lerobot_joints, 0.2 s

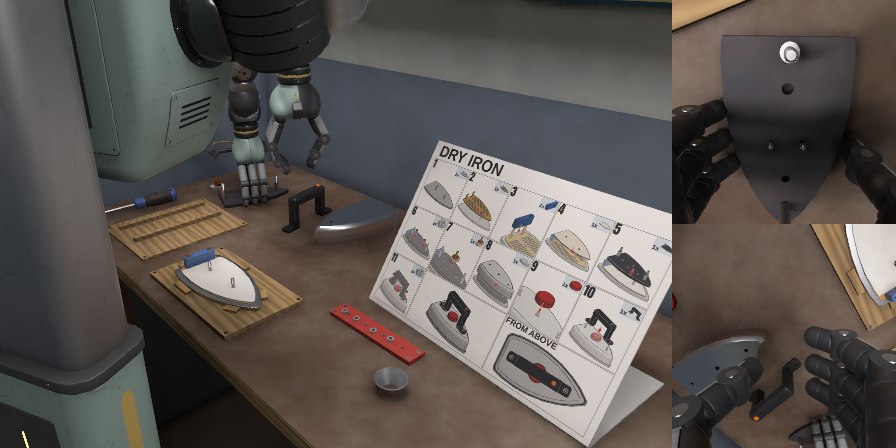R joints 113 24 -113 125 -67 9 65, 406 -87 204, 0 0 -100, -56 83 0, 31, tips 0 -25 145, 23 24 147, 0 24 146, -23 24 147. L joints 87 15 -124 61 -58 13 2, 632 165 18, 0 0 -100, 75 66 0, 80, tips 0 51 145, 23 -50 147, 0 -47 147, -23 -41 147. Torso joints 785. Base. Camera -493 -552 550, 83 36 -43, 39 -92 -1
{"right_j1.pos": 113.1, "right_j2.pos": 24.1, "right_j3.pos": -113.1, "right_j4.pos": 125.2, "right_j5.pos": -67.5, "right_j6.pos": 9.4, "right_j7.pos": 64.5, "right_grip.pos": 25, "right_thumb_x.pos": 0.0, "right_thumb_y.pos": -25.2, "right_thumb_z.pos": 145.0, "right_index_x.pos": 23.0, "right_index_y.pos": 24.1, "right_index_z.pos": 146.9, "right_middle_x.pos": 0.0, "right_middle_y.pos": 23.9, "right_middle_z.pos": 146.4, "right_ring_x.pos": -23.0, "right_ring_y.pos": 23.7, "right_ring_z.pos": 146.6, "left_j1.pos": 87.2, "left_j2.pos": 14.5, "left_j3.pos": -123.6, "left_j4.pos": 60.6, "left_j5.pos": -57.8, "left_j6.pos": 13.4, "left_j7.pos": 2.3, "left_grip.pos": 64, "left_thumb_x.pos": 0.0, "left_thumb_y.pos": 51.1, "left_thumb_z.pos": 145.0, "left_index_x.pos": 23.0, "left_index_y.pos": -50.1, "left_index_z.pos": 146.7, "left_middle_x.pos": 0.0, "left_middle_y.pos": -47.0, "left_middle_z.pos": 146.8, "left_ring_x.pos": -23.0, "left_ring_y.pos": -41.4, "left_ring_z.pos": 146.7, "t1.pos": 784.8, "forward.pos": 0.0, "left.pos": 0.0, "turn_left.pos": 0.0}

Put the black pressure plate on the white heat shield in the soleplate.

{"right_j1.pos": 113.1, "right_j2.pos": 24.1, "right_j3.pos": -113.1, "right_j4.pos": 125.1, "right_j5.pos": -67.5, "right_j6.pos": 9.4, "right_j7.pos": 64.5, "right_grip.pos": 26, "right_thumb_x.pos": 0.0, "right_thumb_y.pos": -25.8, "right_thumb_z.pos": 145.2, "right_index_x.pos": 23.0, "right_index_y.pos": 23.9, "right_index_z.pos": 147.0, "right_middle_x.pos": 0.0, "right_middle_y.pos": 24.3, "right_middle_z.pos": 146.5, "right_ring_x.pos": -23.0, "right_ring_y.pos": 23.6, "right_ring_z.pos": 147.0, "left_j1.pos": 88.0, "left_j2.pos": 13.9, "left_j3.pos": -125.7, "left_j4.pos": 61.2, "left_j5.pos": -56.3, "left_j6.pos": 14.7, "left_j7.pos": -5.6, "left_grip.pos": 52, "left_thumb_x.pos": 0.0, "left_thumb_y.pos": 35.4, "left_thumb_z.pos": 144.3, "left_index_x.pos": 23.0, "left_index_y.pos": -40.3, "left_index_z.pos": 146.7, "left_middle_x.pos": 0.0, "left_middle_y.pos": -39.5, "left_middle_z.pos": 146.8, "left_ring_x.pos": -23.0, "left_ring_y.pos": -36.4, "left_ring_z.pos": 146.7, "t1.pos": 784.6, "forward.pos": -0.2, "left.pos": 0.0, "turn_left.pos": 0.0}
